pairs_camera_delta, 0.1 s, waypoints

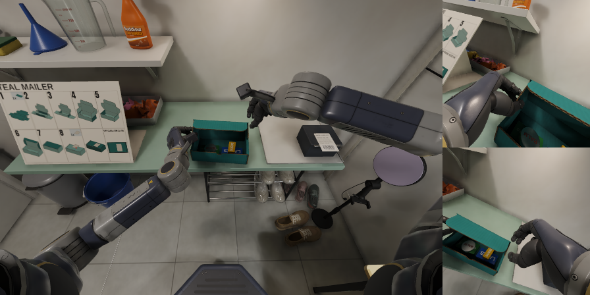R 97 -87 541, -21 49 84, 6 -86 52, 25, tips 15 27 125, 24 66 125, 7 67 125, -10 40 66, -22 39 60. L -110 -54 657, 43 -22 87, 74 63 -21, 0, tips 19 -36 125, 26 -56 127, 6 -48 123, -10 -43 56, -22 -42 51. Base. Head 0 49. Camera 559, 0 -66 -75

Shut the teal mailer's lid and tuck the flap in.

R: position x=-59 y=-4 z=+3 rotation rx=-0.1 ry=+1.0 rz=-12.1 grip=+1 index index_x=+0 index_y=+1 index_z=+0 ring ring_x=+0 ring_y=+1 ring_z=+0 little little_x=+0 little_y=+0 little_z=+0 | L: position x=+0 y=+3 z=+4 rotation rx=-1.2 ry=+0.0 rz=+0.4 grip=-1 thumb thumb_x=-3 thumb_y=-15 thumb_z=-6 index index_x=-4 index_y=+13 index_z=-4 middle middle_x=+0 middle_y=+0 middle_z=+0 ring ring_x=+0 ring_y=+0 ring_z=+0 little little_x=+1 little_y=+1 little_z=+1 | base forward=+0 left=+0 turn_left=+0.0 | head pan=+0.6 tilt=+0.0
